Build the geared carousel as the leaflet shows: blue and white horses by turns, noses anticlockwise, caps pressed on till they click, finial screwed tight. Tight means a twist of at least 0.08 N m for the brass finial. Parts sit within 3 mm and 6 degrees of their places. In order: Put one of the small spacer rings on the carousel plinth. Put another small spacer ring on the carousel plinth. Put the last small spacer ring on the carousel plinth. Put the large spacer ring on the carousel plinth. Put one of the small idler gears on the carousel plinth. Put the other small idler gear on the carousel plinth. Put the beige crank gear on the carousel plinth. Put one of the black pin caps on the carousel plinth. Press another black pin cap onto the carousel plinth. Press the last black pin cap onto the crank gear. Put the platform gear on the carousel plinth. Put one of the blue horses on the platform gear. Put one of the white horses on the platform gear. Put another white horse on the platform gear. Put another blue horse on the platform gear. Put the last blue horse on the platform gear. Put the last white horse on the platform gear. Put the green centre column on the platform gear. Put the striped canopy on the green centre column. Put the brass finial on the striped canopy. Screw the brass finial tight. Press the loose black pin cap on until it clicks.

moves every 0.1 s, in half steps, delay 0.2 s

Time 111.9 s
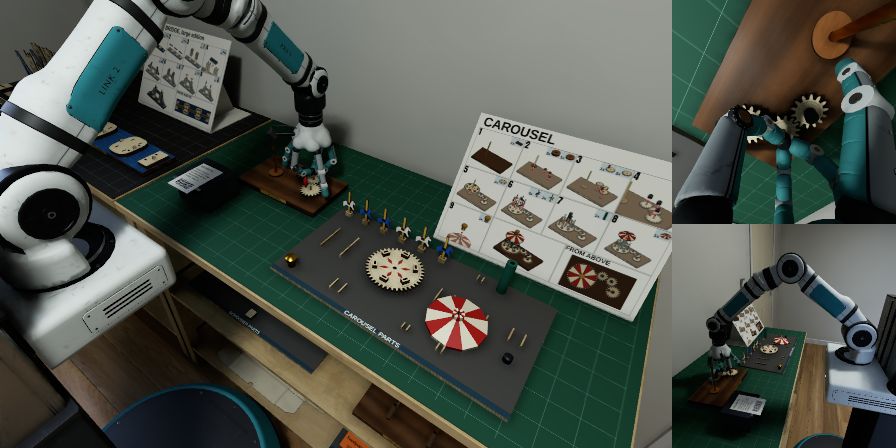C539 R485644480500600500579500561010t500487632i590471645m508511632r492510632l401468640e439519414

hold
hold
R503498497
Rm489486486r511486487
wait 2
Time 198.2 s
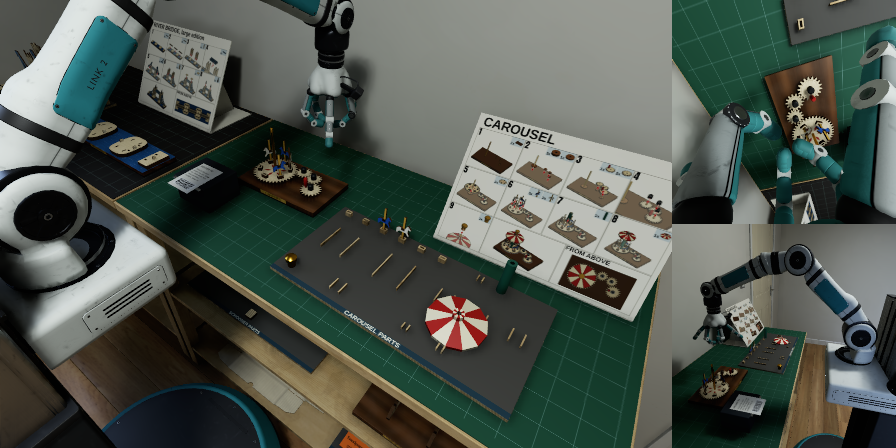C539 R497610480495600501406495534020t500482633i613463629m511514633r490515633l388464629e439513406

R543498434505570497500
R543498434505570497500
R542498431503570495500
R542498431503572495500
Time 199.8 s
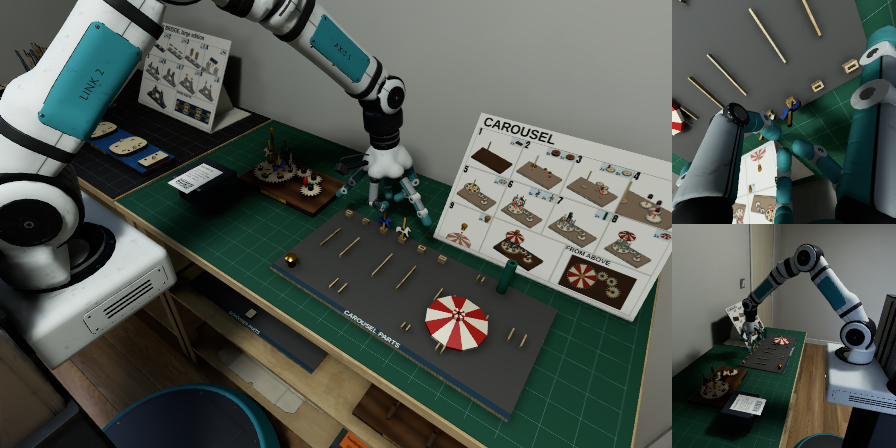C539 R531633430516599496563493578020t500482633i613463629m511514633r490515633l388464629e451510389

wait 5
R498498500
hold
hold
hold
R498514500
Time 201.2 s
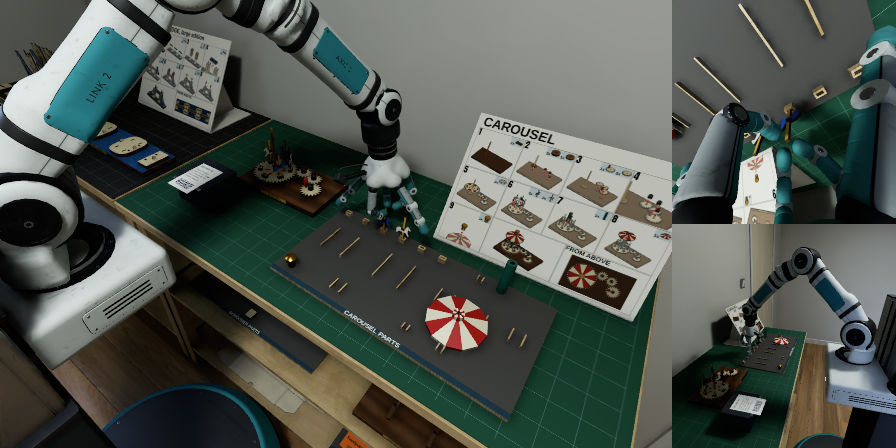C539 R531639430516599495562493578020t500482633i613463629m511514633r490515633l388464629e453513390

R498516498
R498506498
R498502500
hold
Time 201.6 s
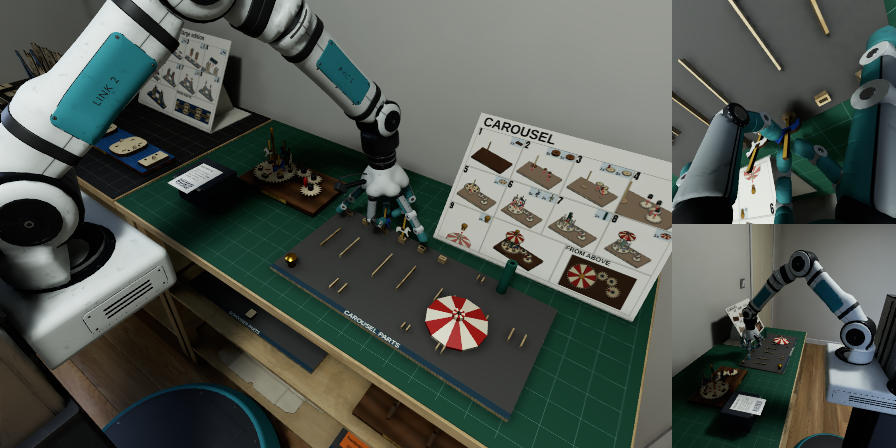C539 R531644430516599496562493578020t500482633i613463629m511514633r490515633l388464629e455515392

Rt500502500m498498500r501498500
Rt500505500m496496500r503496500
Rt500505500r503496500
Rt500505500m496495499r503496500
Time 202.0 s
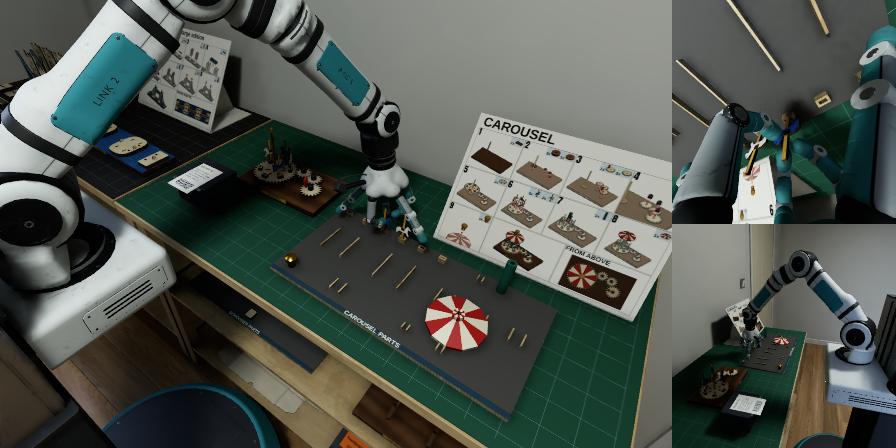C539 R531644431516599496562493578018t500483633i613463629m510513633r490514633l388464629e455516392

Rt500505500m497495499r503496500
Rt500505500m497495500r503496500
Rt500505500m496495500r503496500
R498498498t500500499m498498499r504495500
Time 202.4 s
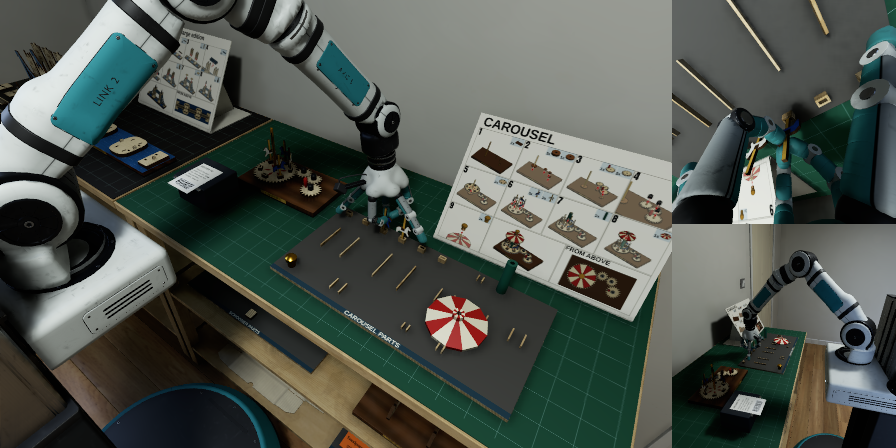C539 R531644431516599496562493578006t500489633i613463629m507508633r493509633l388464629e455516392

Rt500503497m497498497r503498497l501500501
Rt500506494i497501503m496496494r504496494l503501503
Rt500509493i494502505m494494493r505494492l505502504
Ri494502505m494494493l506502505
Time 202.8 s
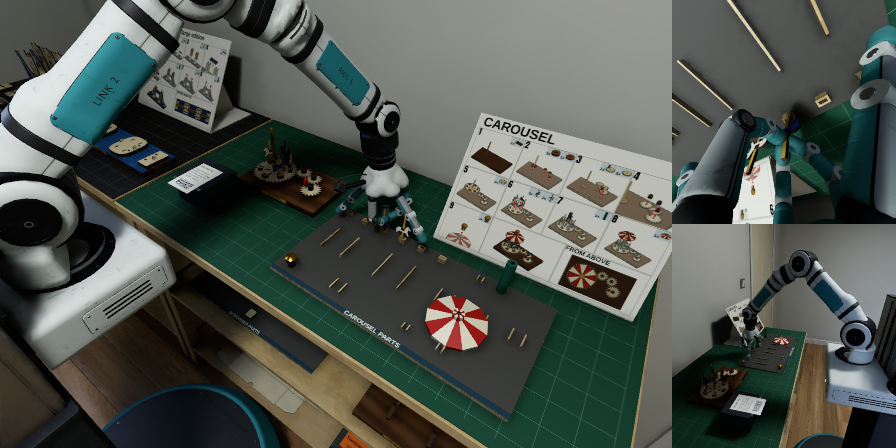C539 R531644430516599496562493578003t500490633i613463629m506507634r494507634l388464629e455516392

R498496498i494502505l506502505
R498490498i494502505m494493493l506502505
R500484498i494502505l506502504
R500480500i494502504l506502504
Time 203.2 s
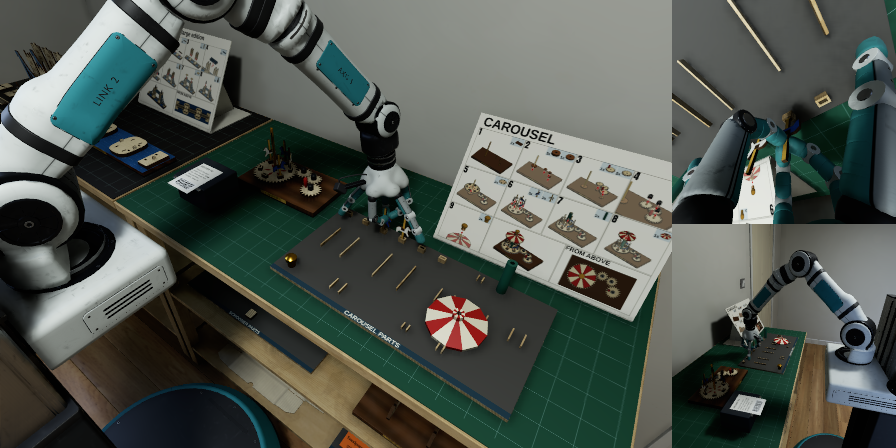C539 R531644430516599496562493578002t500491632i606465635m506507633r493507633l394466635e455515392

R500476500l506502504
R498472498l506502504
R498472498i495502503l506502504
R498480498i494502503l507502504
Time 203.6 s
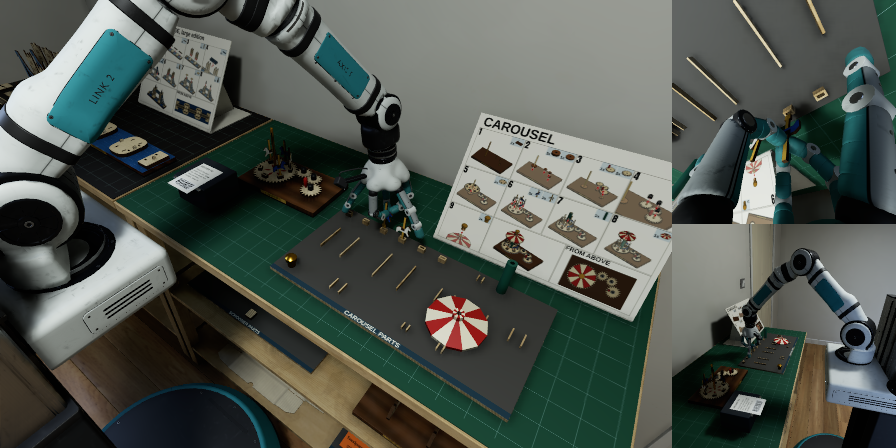C539 R531639430516599496562493578002t500491632i599468640m506507633r493507633l402468640e453513391

Ri494502503l507502503
Ri495502502l505502503
Ri495502502
R498496500
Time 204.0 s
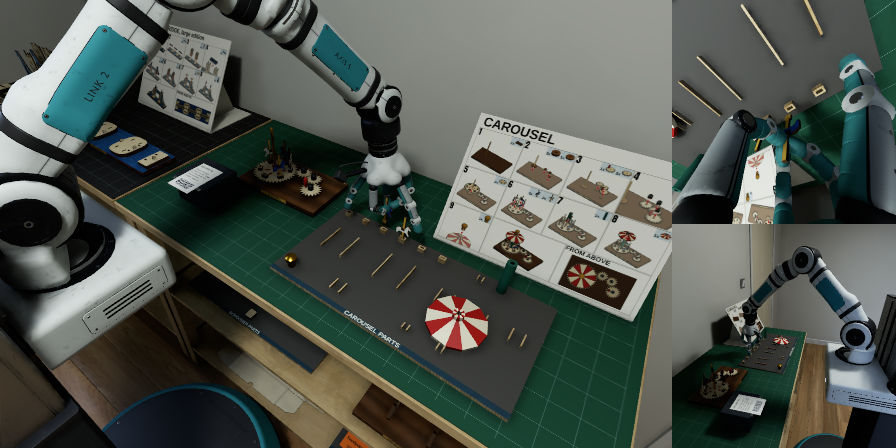C539 R531636430516599496562493578002t500491632i593470643m506507633r493507633l409471644e452512390

R487482501500502500500
R471468504500506500500
R437466507500510500500
R408472510500514500500
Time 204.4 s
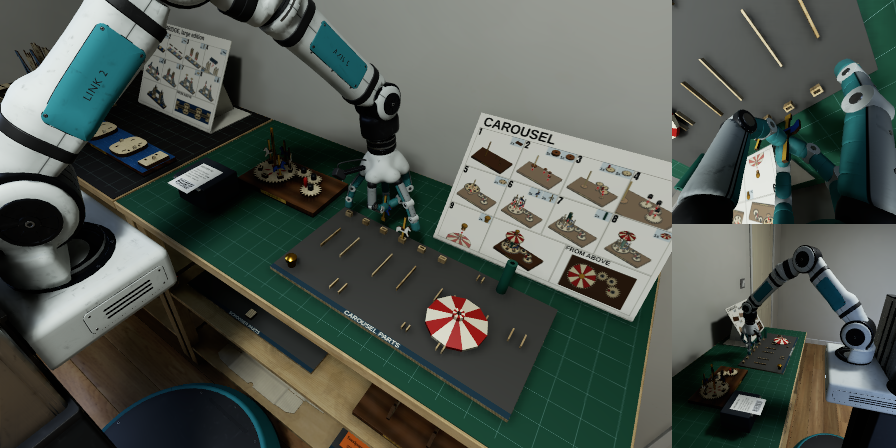C539 R529634431516599495563493577002t500491632i589471645m506507633r493507633l410471645e451511390

R393480513500520500500
R386486514500524500500
R386490516500526500500
R385492518500526502500
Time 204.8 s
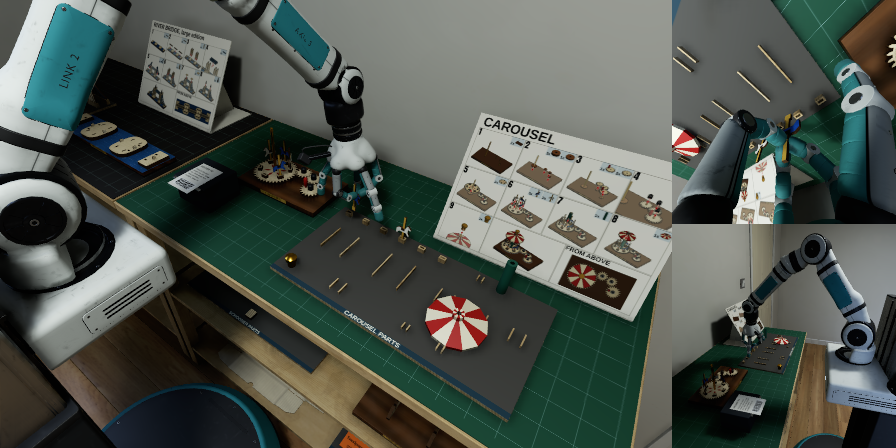C539 R509629433516598493572493569002t500491632i589471645m506507633r493507633l411471645e440503388

R386492524502528502500
R390492533502530502500
R396492545500532502500
R402492556500532502500
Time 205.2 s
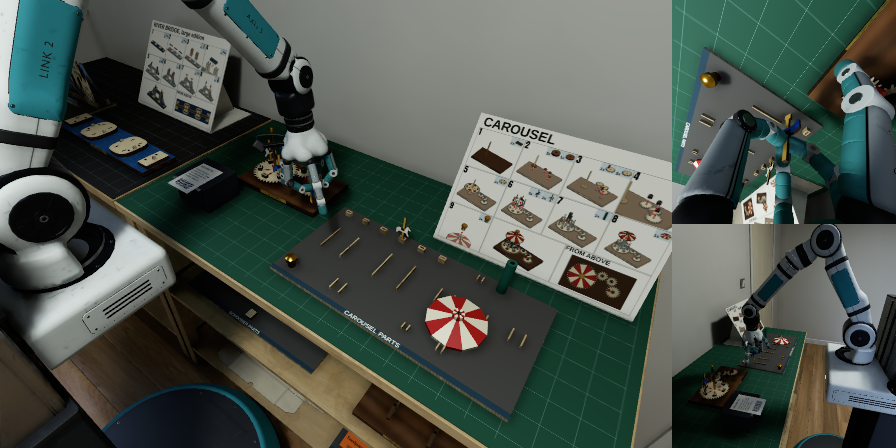C539 R485627438515598491585492552002t500491632i589471645m506507633r493507633l411471645e428497388

R409492570502532502500
R417492580502532502500
R426492586500530502500
R429492591500528502500
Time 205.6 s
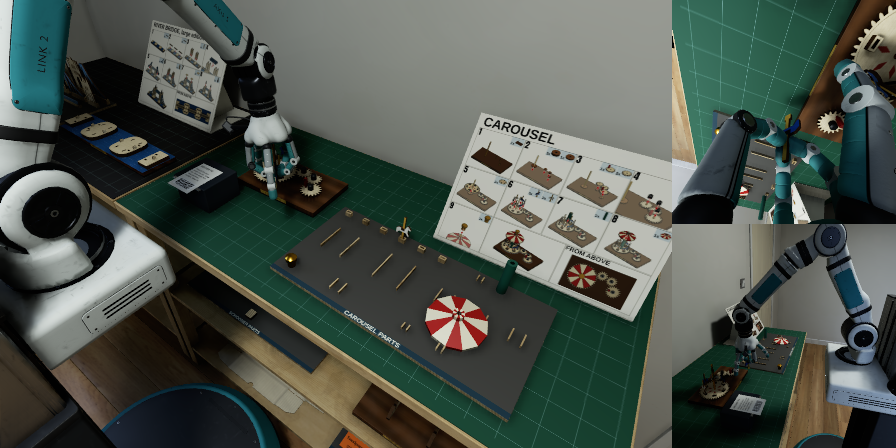C539 R464626452512599488595492531002t500491632i589471645m506507633r493507633l411471645e420496392

R433492592502528500500
R433494592502526500500
R437496591502524500500
R448502587502522502500
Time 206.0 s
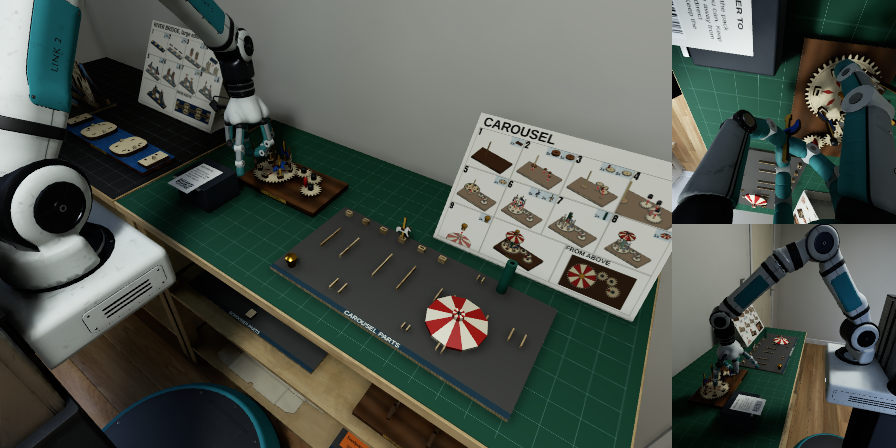C539 R448625472509598485599492509002t500491632i589471645m506507633r493507633l411471645e416501403

R475510568502516502500
R504520548502510500500
R532530523502508500500t500507495m494492492
R548536506502508500500
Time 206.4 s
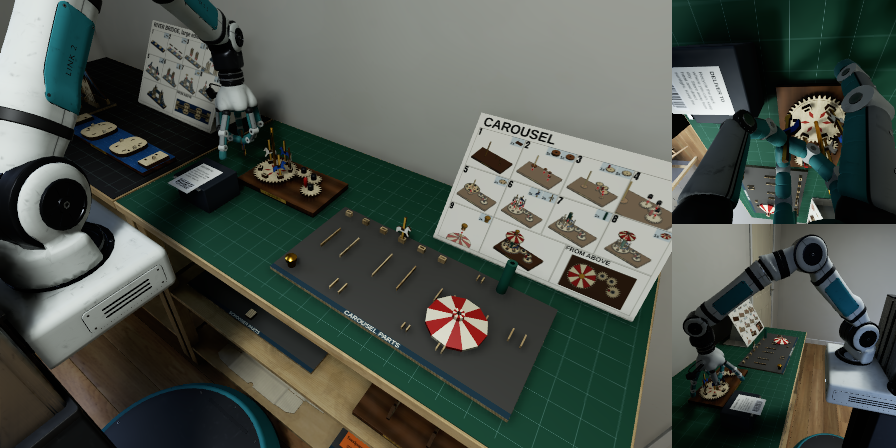C539 R440626489506598484600493495002t500491632i589471645m506507633r493507633l411471645e414509414

R539530498
R519522498
R505510497
hold
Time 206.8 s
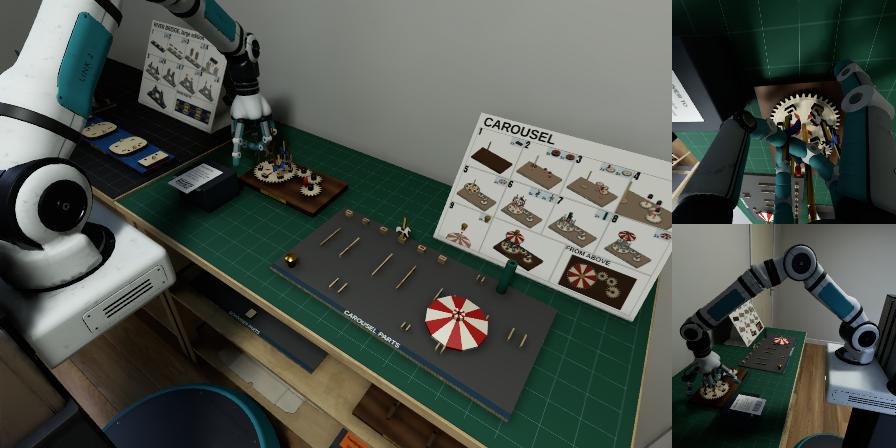C539 R448634491505599484599493491002t500491632i589471645m506507633r493507633l411471645e419515420

R501498496
hold
hold
R500498498
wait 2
R503498497
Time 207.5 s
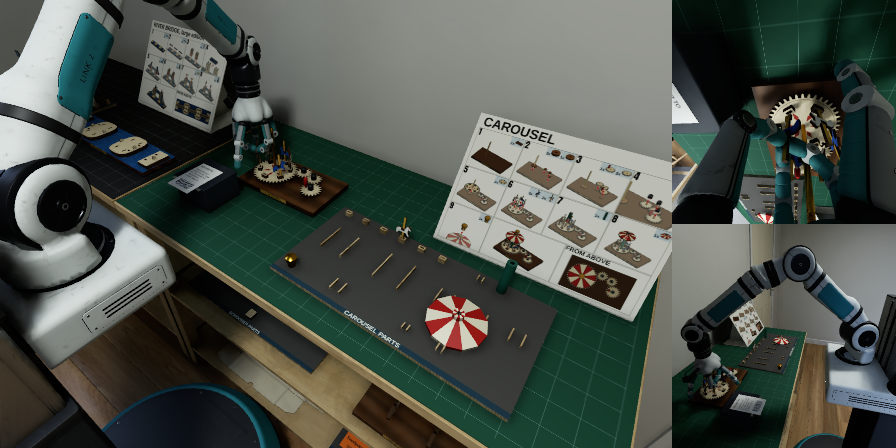C539 R448634491506599484599493491002t500491632i589471645m506507633r493507633l411471645e419515420

hold
hold
R498498498
R498502498
R498512498502498502500
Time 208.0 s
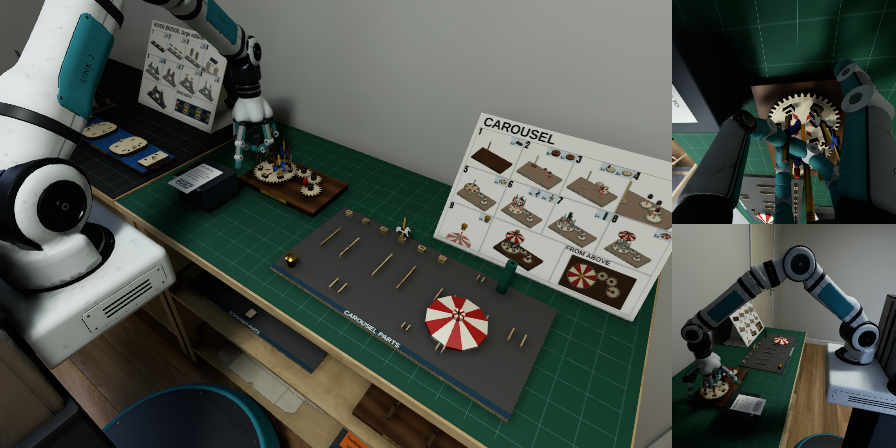C539 R448634491506599484599493491002t500491632i589471645m506507633r493507633l411471645e419516420

R500518498
R501518496
R500512498
hold
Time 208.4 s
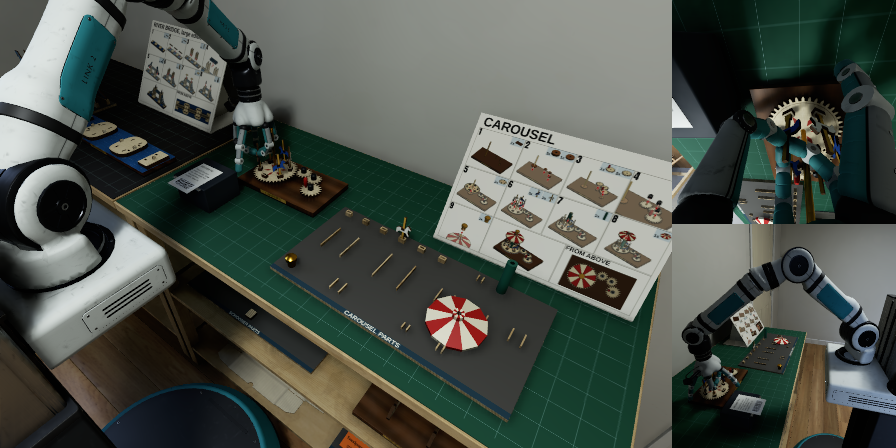C539 R448637491505599485599494492002t500491632i589471645m506507633r493507633l411471645e419517421

R500500498
hold
hold
hold
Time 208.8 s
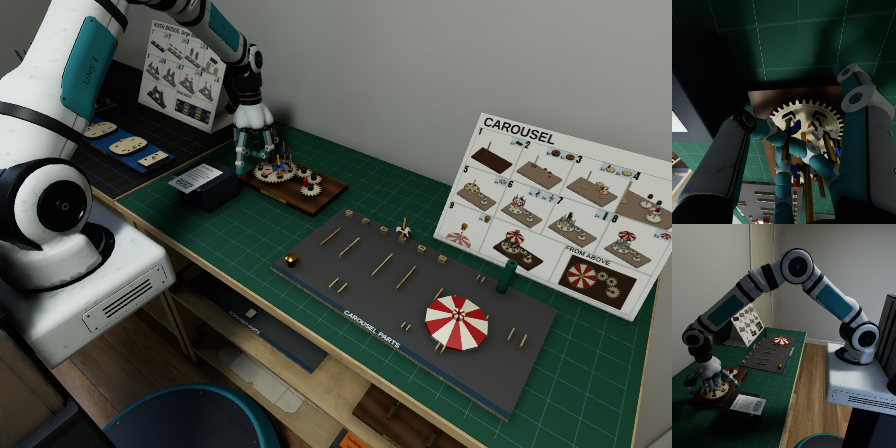C539 R448639491505599485599494492002t500491632i589471645m506507633r493507633l411471645e420517421

hold
hold
hold
hold
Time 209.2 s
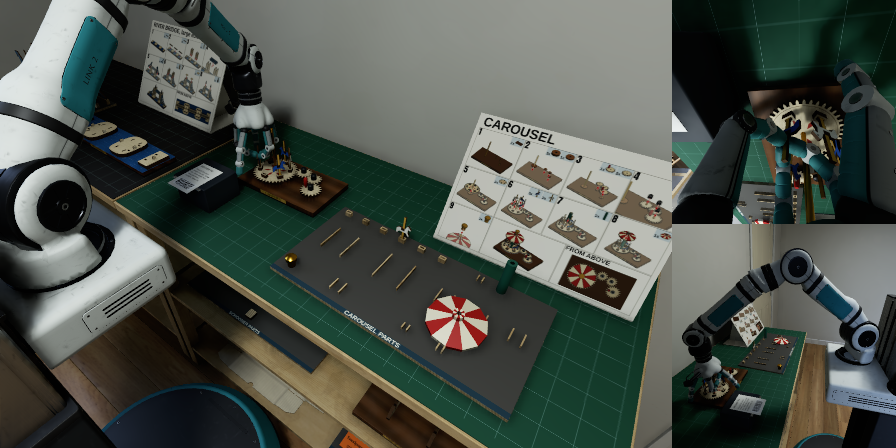C539 R448639491505599485599494492002t500491632i589471645m506507633r493507633l411471645e420517421

Rt500506496m495492492r505494494
R500498498502502500500t500503499m498496497r502497498
Rt500499500m500500501r500501500
R501498496500500500500m500501500
Rm501501500r499501500
Rt500499499m501501499
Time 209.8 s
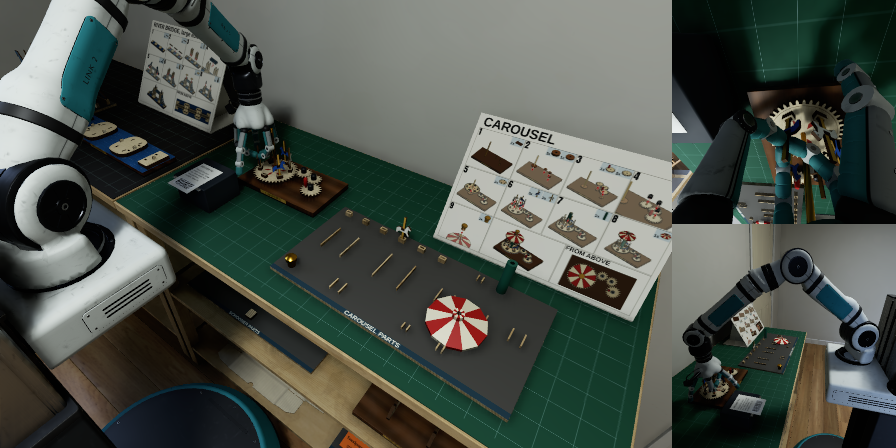C539 R448639491505599485599494491003t500491633i589471645m506507633r493507634l411471645e420517421

Rt500498499i502499499m501502499r499502499l498499499
R500494498t500494500i506498497m502504500r498504500l495498497
R500476498t500496500i514495492r499503499l487495492
R500452498t500497501i516495491m501503500l484495490
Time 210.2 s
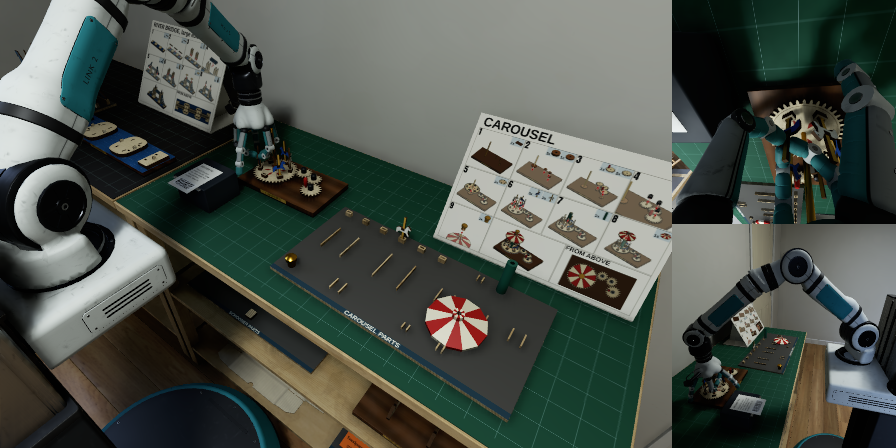C539 R448639491505599485599494491006t500489632i589471645m507509633r492509634l410471645e420517421

R501424496500496500500i512496492
R501404494500494500500t500499500i510497492m501501499r499502500l489496491
R511394488500490500500t500497500i507498494m502502500r498503500l493497493
R525394479500486500500i506498495m502502500l494498495
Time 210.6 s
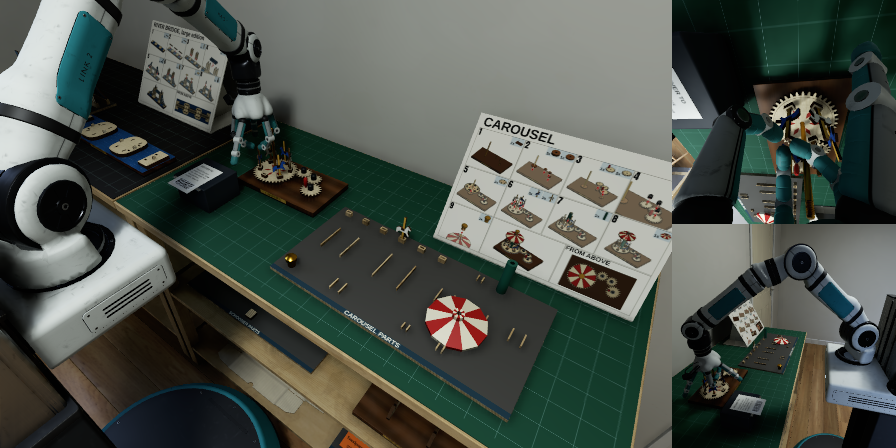C539 R448630491505599485600494493014t500485633i605466636m509512633r491512633l395466636e418513418

R547410463500484500500i504499497r499502500
R567430449498482500500i502499498
R581456438498480500500
R586478433500478500500
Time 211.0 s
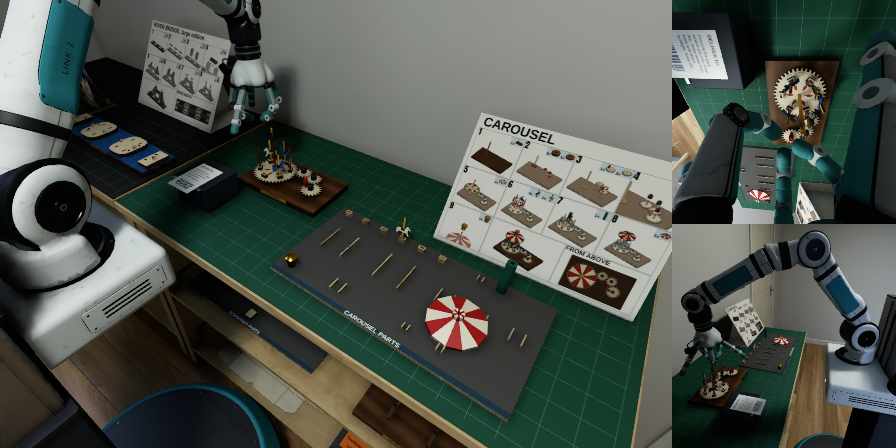C539 R453608487507599486600494502019t500482633i612464630m510514633r489514633l387463629e417504408

R589492430500478500500i502499498
R592498428498476500500i502499498
R591500430498474500500i503499497
R591500430498474498500
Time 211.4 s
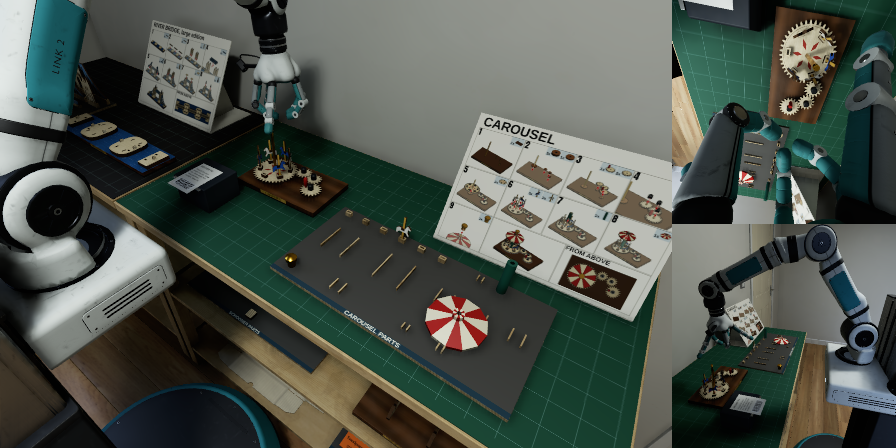C539 R472602473508599487598494518020t500482633i610464631m511514633r489515633l387464629e422500399

R591498430500476498500
R591498430500476498500
R591498430500474498500
R589498430498474500500
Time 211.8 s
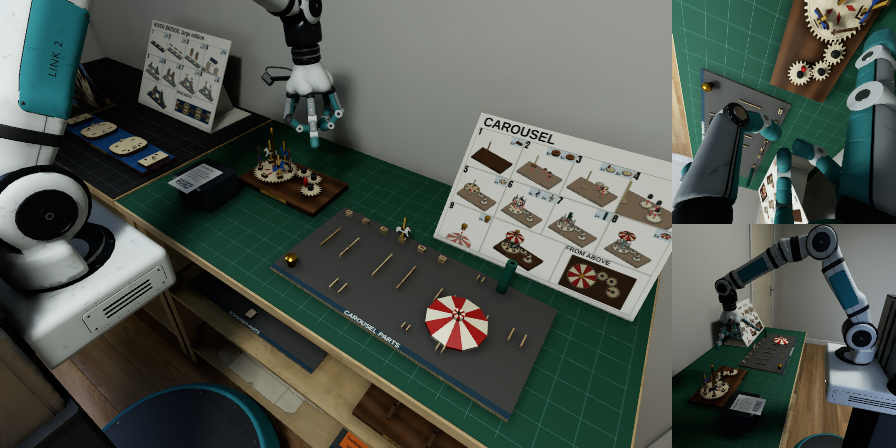C539 R492603459511599489593494536020t500482633i611464631m511514633r489515633l387464630e427498393

R589498430498474500500
R591500430500474498500
R591502430500476498500
R589506432500478498500
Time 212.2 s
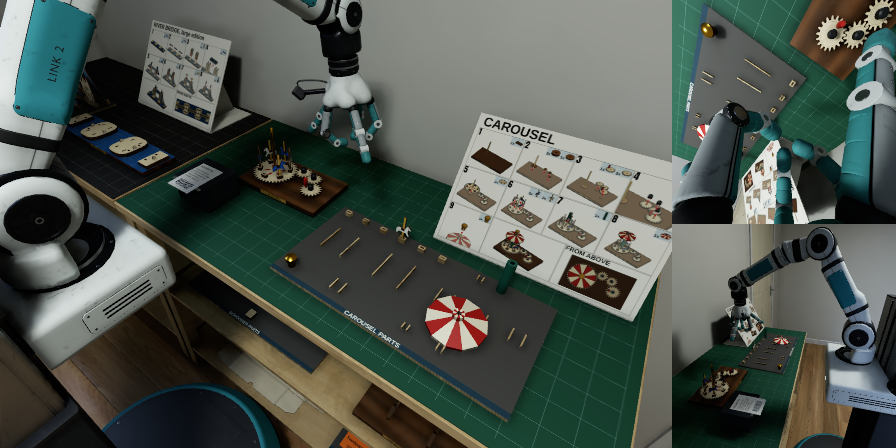C539 R511603444513599491584494554020t500482633i611464631m511514633r489515633l387464630e434499388

R584522435500480498500
R577544439498480498500
R559572454498482498500
R542590468500484498500
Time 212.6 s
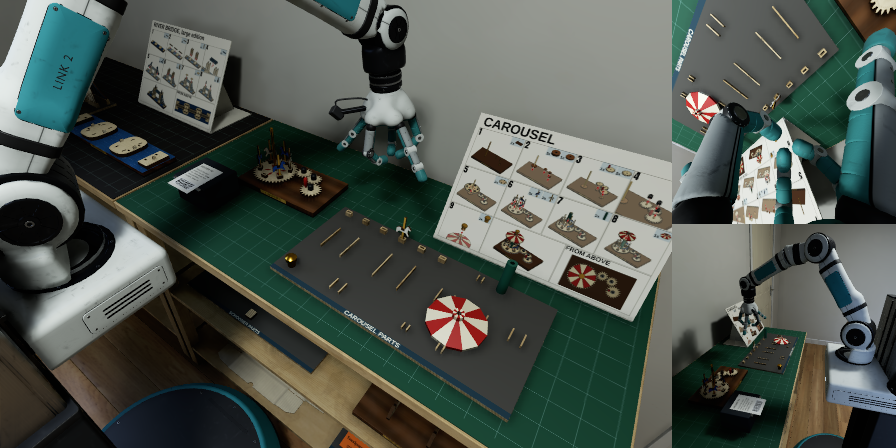C539 R531605429515599494574493567020t500482633i611464631m511514633r489515633l387464630e442502384

R520598484500486498500
R506592493500490498500
R497570497500494498500
R496544499
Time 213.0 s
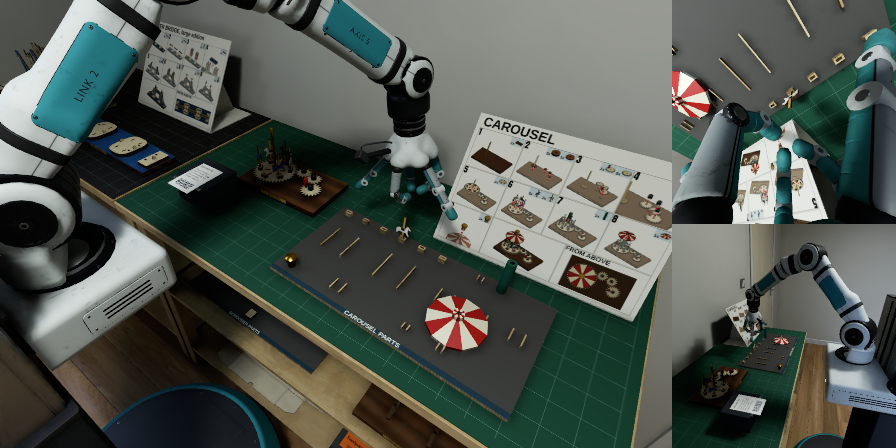C539 R541623422516599495564493576020t500482633i611464631m511514633r489515633l387464630e453510384

R498520500
hold
hold
hold
